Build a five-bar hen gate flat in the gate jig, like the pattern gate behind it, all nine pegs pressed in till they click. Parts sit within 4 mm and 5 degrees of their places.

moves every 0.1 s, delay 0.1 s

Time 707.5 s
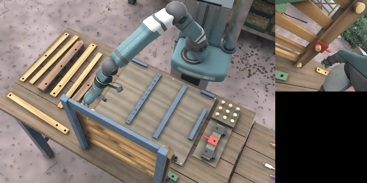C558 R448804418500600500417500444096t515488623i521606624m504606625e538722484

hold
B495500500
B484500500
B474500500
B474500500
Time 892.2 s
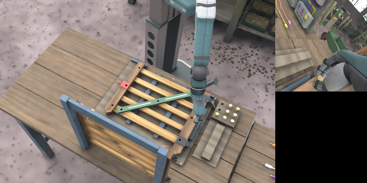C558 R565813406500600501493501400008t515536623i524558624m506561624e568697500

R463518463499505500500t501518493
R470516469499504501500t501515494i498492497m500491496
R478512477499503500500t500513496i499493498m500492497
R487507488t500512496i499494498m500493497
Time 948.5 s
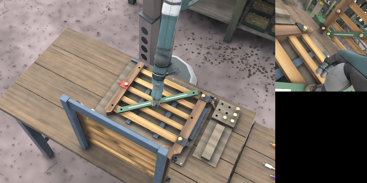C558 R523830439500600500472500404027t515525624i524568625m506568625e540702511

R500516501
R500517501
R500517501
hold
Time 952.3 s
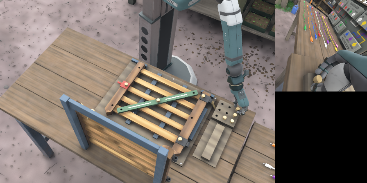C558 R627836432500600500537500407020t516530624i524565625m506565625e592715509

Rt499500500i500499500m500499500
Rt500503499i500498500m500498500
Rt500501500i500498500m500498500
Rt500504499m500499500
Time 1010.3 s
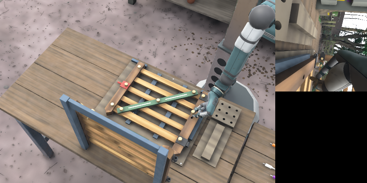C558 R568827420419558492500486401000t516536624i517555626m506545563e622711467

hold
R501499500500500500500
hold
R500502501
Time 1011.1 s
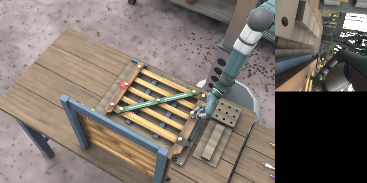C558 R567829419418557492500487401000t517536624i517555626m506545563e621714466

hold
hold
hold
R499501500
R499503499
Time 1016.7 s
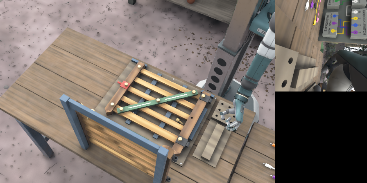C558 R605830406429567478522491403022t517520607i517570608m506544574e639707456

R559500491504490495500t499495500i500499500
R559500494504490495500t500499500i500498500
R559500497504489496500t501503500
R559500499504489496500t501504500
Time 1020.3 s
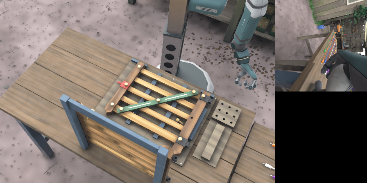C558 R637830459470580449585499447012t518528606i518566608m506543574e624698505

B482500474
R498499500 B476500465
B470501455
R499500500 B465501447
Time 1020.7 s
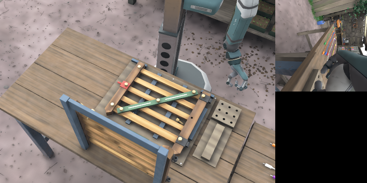C558 R621830458466580451581499441012t518528606i518566608m506543574e612698504

B461502441
B457502435
R500500500 B453503430
R499500500 B449504425
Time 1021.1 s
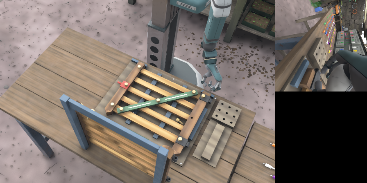C558 R585830459458580458570499429012t518528606i518566608m506543574e583698507

R498499501 B446504421
B445504420
R501499501500500500500 B443505418
R500500500 B442505416
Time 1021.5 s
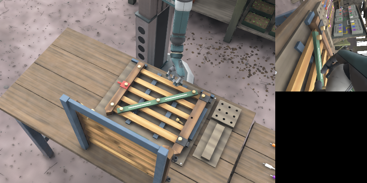C558 R536830471450580468552499415012t518528606i518566608m506543574e546698518

B442505418
B442505418
B444505420
B445505423
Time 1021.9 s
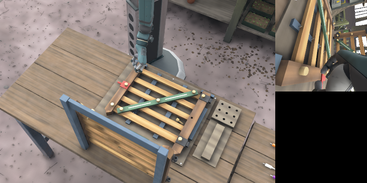C558 R492830492444580481531499405012t518528606i518566608m506543574e508698539

B448505427
B451504432
R501500500 B454504437
B457503442
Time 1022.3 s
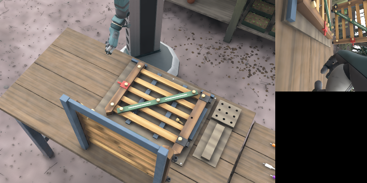C558 R449830530441580496505499400012t518528606i518566608m506543574e480698567

B461503448
B467503454
B472502461
R501500499 B477502471
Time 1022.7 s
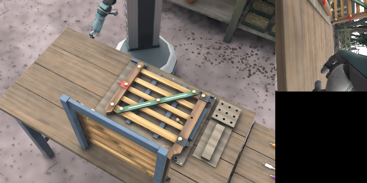C558 R429830557441580505490499400012t518528606i518566608m506543574e463698591

B483502479
B489501486
R500500498 B495501493
B502501495
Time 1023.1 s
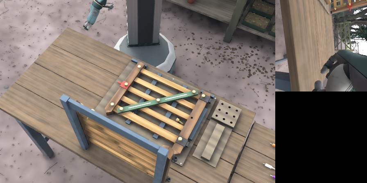C558 R419830574442581510482499402012t518528606i518566608m506543574e458698602

B509501492
B517501485
B525501477
B533500469
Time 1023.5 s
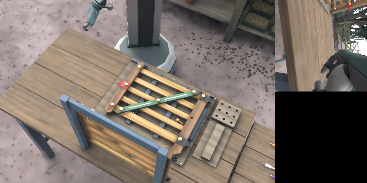C558 R419830571442580510481499402012t518528606i518566608m506543574e458698599

B540499463
B547499460
B552498458
R500500500 B558497454
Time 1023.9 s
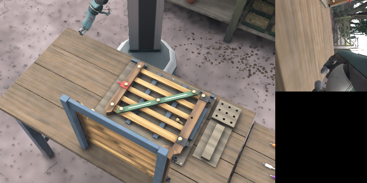C558 R413830562442580515474499404012t518528606i518566608m506543574e454698587

B562496451
B565496452
B569496451
B571495451
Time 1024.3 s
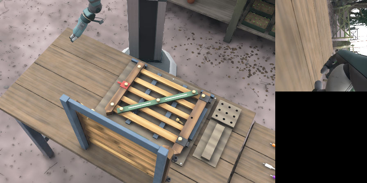C558 R401830549445580522461499408012t518528606i518566608m506543574e445698569

B572495451
B572495453
B570495455
B568496458
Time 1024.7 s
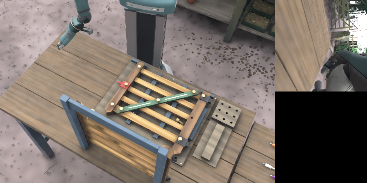C558 R386830535449580530448499414012t518528606i518566608m506543574e432698549

B566496461
B561496463
B557497466
R500500501 B551497471
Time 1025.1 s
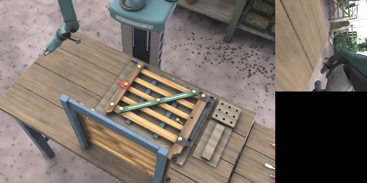C558 R372830526453580536438499421012t518528606i518566608m506543574e418698532

B546497473
B539498477
B532498484
R501499500 B524498488
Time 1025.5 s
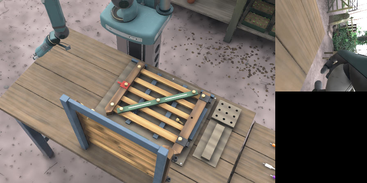C558 R358830518457580541430499428012t518528606i518566608m506543574e406698521

B516499493
B508499499
hold
hold
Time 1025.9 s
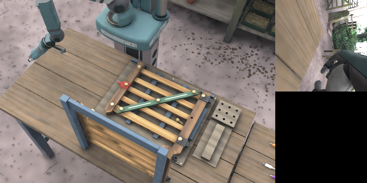C558 R354830514458580542429499430012t518528606i518566608m506543574e402698516

R500500500
hold
hold
hold
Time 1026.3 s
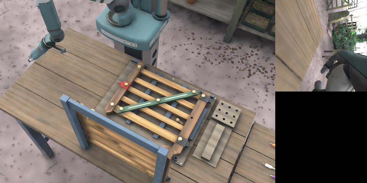C558 R354830514458580542429499430012t518528606i518566608m506543574e402698516

hold
hold
R501500498500500500500 B500500500
R506500488500497499500
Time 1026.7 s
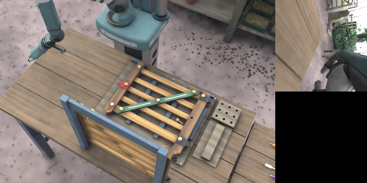C558 R354830515458581542429499430012t518528606i518566608m506543574e402698516

R513500475499494497500
R520500462499492496500
R525500453499490495500
R528500449499489495500
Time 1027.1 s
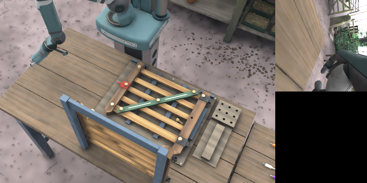C558 R359830505458582538434501425012t518528606i518566608m506543574e404697510

R530500448499488495500
R533501448499488494500
R535501449499488494500
R537500450499488494500
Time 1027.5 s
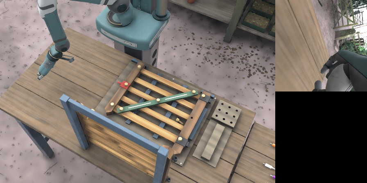C558 R370830486458585530447504416012t518528606i518566608m506543574e410694496

R539500451499488494500
R541500453500487495500
R543500455500487495500
R545501457500487495500
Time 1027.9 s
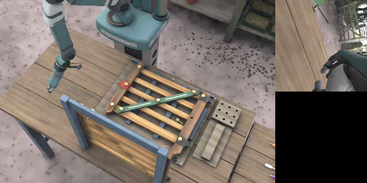C558 R388831463460589522466507406012t518528606i518566608m506543574e419692482

R547501458500487495500
R549500460501487495500
R550500462501487495500
R551500464500488496500
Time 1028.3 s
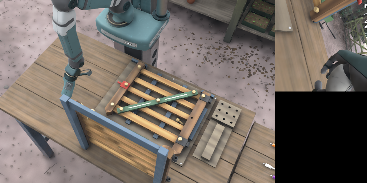C558 R407831445463592515485511402012t518528606i518566608m506543574e432690471

R553500466500488496500
R555500467501487496500
R556501470501487496500
R557501473501487497500
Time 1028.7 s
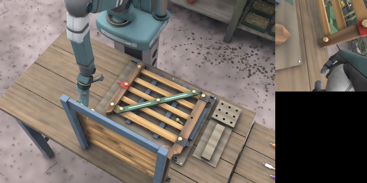C558 R426831432466593511502512401012t518528606i518566608m506543574e446690462

R557500475501488497500
R559500477501488497500
R561501479500488497500
R561501483500488497500
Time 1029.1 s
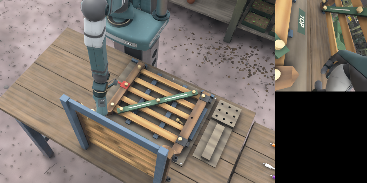C558 R449831421468595506521513403012t518528606i518566608m506543574e462690457

R561500486501488497500
R562500488501488497500
R562500491500489497500
R563501494500489497500
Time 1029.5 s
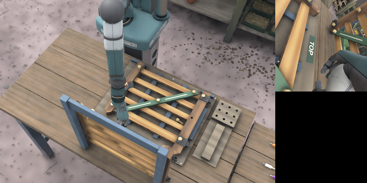C558 R478832413471596501541514410012t518528606i518566608m506543574e477690455

R563501497501489498500
R562500500501489498500
R562500503500489498500
R562500507500489498500
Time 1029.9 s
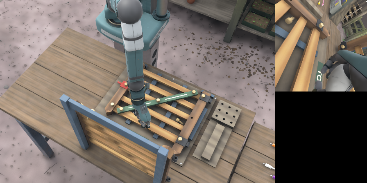C558 R504832411474597498556513418012t518528606i518566608m506543574e493692456

R562500511501489498500
R561500513501490498500
R560500515500490498500
R558500517500490498500
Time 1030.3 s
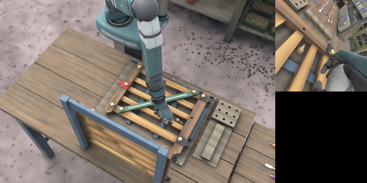C558 R530832414477597495569512428012t518528606i518566608m506543574e507693460

R555500518501491498500
R545500516501493498500
R532500512500495499500
R518500507500497499500
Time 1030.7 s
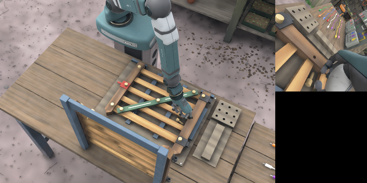C558 R550832420480598493577511438012t518528606i518566608m506543574e519695466

hold
hold
hold
R492501497
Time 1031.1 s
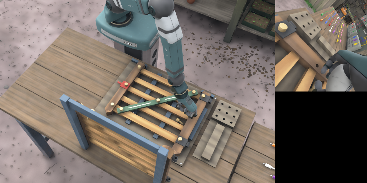C558 R557832422481598492580511440012t518528606i518566608m506543574e521696467

R484503494499501501500
R481506493499501501500
R482508494499501501500
R488510496499501501500
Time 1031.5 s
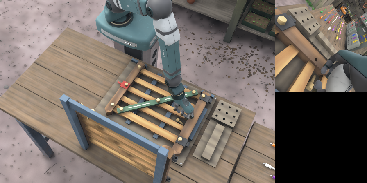C558 R552834420480598491579511439012t518528606i518566608m506543574e519696465

R494512498
R498508499
R500503500
R500500500
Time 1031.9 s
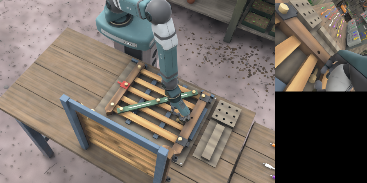C558 R548838419479597491578511439012t518528606i518566608m506543574e518700463

hold
R500500500
R500503500
R500507500500501499500
R500508500
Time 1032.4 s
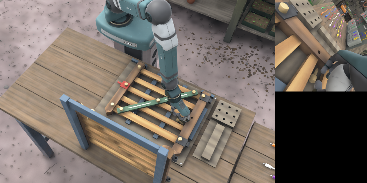C558 R548839419479597491578511439012t518528606i518566608m506543574e519700462

R500508500501501500500
R499508500501501500500
R499510500
hold
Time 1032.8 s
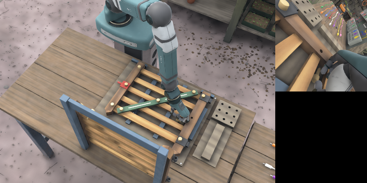C558 R549841419480598491577510437011t518528606i518565607m506543574e519703461

R499508499
R499507498502500502500i499504501
R498507498i499505502
hold
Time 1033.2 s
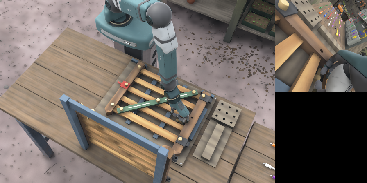C558 R549842420482598491576508436010t518528606i518563607m506543574e520703461

Ri499506502
R498504497i499506502
R498500497
R499497497i499506502
